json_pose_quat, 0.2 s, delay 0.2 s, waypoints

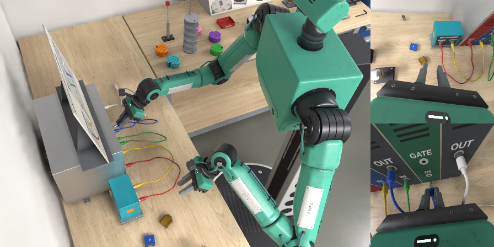R 676 -180 64, 65 17 -74, 25 -97 -1, 13. L 477 221 176, 62 1 -78, 1 -100 0, 25. Base. Camera 611 824 1327, -13 -60 -79, -99 17 4
{"right": {"position": [0.676, -0.180, 0.064], "rotation": [0.048, -0.927, -0.114, -0.355], "gripper": 0.013}, "left": {"position": [0.477, 0.221, 0.176], "rotation": [0.003, -0.944, -0.003, -0.330], "gripper": 0.025}, "base": [0.000, 0.000, 0.000]}

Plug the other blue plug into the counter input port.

{"right": {"position": [0.676, -0.179, 0.064], "rotation": [0.048, -0.927, -0.115, -0.355], "gripper": 0.000}, "left": {"position": [0.477, 0.220, 0.176]}}
